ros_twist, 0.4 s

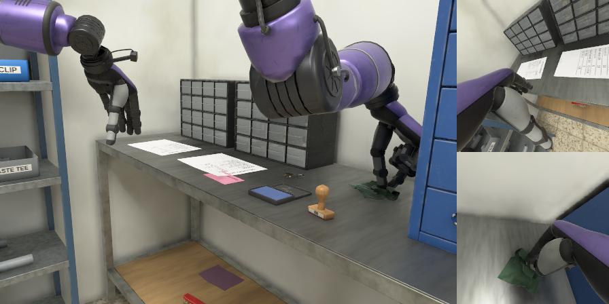R 661 -852 907, -2 18 -98, 11 -98 -18, 0, tips 27 72 216, 29 96 218, 12 79 110, -17 75 98, -39 74 89. L 764 -23 1009, 0 0 -100, -100 0 0, 168, tips 26 19 216, 37 -182 218, 7 -183 219, -22 -184 213, -49 -181 180. Camera -349 -502 1207, 97 11 -22, 11 -99 1

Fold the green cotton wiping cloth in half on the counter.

right_twist: {linear: {x: -0.003, y: 0.000, z: 0.028}, angular: {x: 0.05, y: 0.01, z: 0.02}}
right_gripper: {position: 0.000}
right_thumb: {thumb_x: 0.000, thumb_y: 0.000, thumb_z: 0.000}
right_index: {index_x: 0.000, index_y: 0.000, index_z: 0.000}
right_middle: {middle_x: 0.000, middle_y: 0.000, middle_z: 0.000}
right_ring: {ring_x: 0.000, ring_y: 0.000, ring_z: 0.000}
right_little: {little_x: 0.000, little_y: 0.000, little_z: 0.000}
left_twist: {linear: {x: 0.000, y: 0.000, z: 0.000}, angular: {x: 0.00, y: 0.00, z: 0.00}}
left_gripper: {position: 0.168}
left_thumb: {thumb_x: 0.000, thumb_y: 0.000, thumb_z: 0.000}
left_index: {index_x: 0.000, index_y: 0.000, index_z: 0.000}
left_middle: {middle_x: 0.000, middle_y: 0.000, middle_z: 0.000}
left_ring: {ring_x: 0.000, ring_y: 0.000, ring_z: 0.000}
left_little: {little_x: 0.000, little_y: 0.000, little_z: 0.000}
